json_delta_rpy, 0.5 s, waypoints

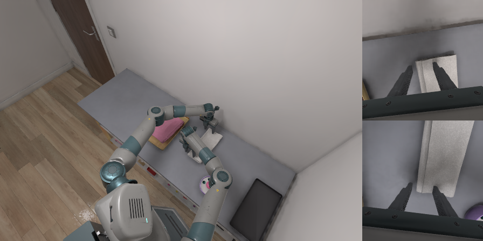R 542 231 32, 4 -9 -100, 19 -98 9, 59. L 777 280 35, 12 -7 -99, 19 -98 10, 59. Base. Camera 146 -182 1283, 34 44 -83, 77 -63 -1

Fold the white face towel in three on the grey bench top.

{"right": {"position": {"x": 1.5, "y": -6.8, "z": -11.6}, "rotation": {"roll": -0.1, "pitch": 0.1, "yaw": 0.0}, "grip": 0.44}, "left": {"position": {"x": 1.0, "y": -4.8, "z": -12.5}, "rotation": {"roll": -0.5, "pitch": 0.1, "yaw": 0.0}, "grip": 0.43}}
